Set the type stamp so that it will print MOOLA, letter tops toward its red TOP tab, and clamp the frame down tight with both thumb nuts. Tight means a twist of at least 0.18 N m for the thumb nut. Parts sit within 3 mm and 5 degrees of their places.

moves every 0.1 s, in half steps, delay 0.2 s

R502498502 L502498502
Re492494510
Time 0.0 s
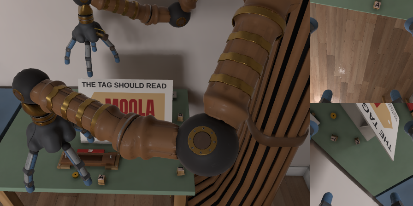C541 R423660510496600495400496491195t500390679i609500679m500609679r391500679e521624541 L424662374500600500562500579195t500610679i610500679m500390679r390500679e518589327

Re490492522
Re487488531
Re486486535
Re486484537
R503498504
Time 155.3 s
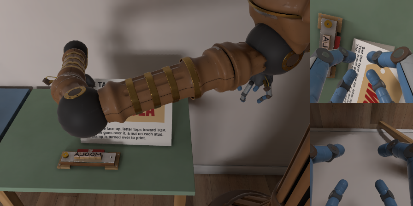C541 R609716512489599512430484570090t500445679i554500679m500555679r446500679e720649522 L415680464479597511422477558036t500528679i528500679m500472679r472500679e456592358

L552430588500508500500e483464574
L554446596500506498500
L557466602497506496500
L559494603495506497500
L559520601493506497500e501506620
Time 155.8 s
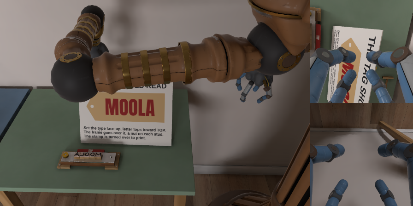C541 R609716512489599512430484570090t500445679i554500679m500555679r446500679e720649522 L431661492480597512426477564036t500528679i528500679m500472678r472500679e452584380

L556550590493506497500
L554574574495506497500
L548596552495506495500
L543606535495504493500e521562561
L540614519497502492500e521562551
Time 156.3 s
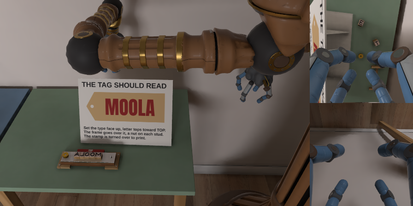C541 R609716512489599512430484570090t500445679i554500679m500555679r446500679e720649522 L444675514484598507429483568036t500528679i528500679m500472678r472500679e454593407

L536618510497500492500e523568537
L532620498496498491500e525574526
L527614493498498488500e525572518
L522598488498496488500e523560514
L518580489499496492500e521548513
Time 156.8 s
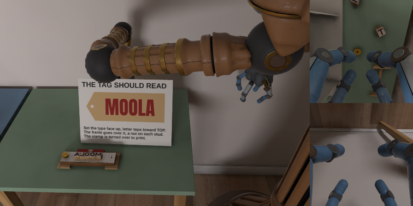C541 R610716512489599512430484570090t500445679i554500679m500555679r446500679e720649522 L455707518493600501428494569036t500528679i528500679m500472678r472500679e460611417

L513558492499498494500
L509540492499498496500
L505518493
hold
hold
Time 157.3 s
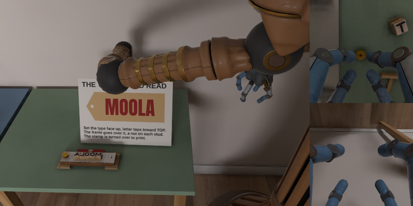C541 R610716512489599512430484570090t500445679i554500679m500555679r446500679e720649522 L459726516500600499426501567036t500528679i528500679m500472678r472500679e464620418

hold
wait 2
L500500498
L498500498
hold
hold
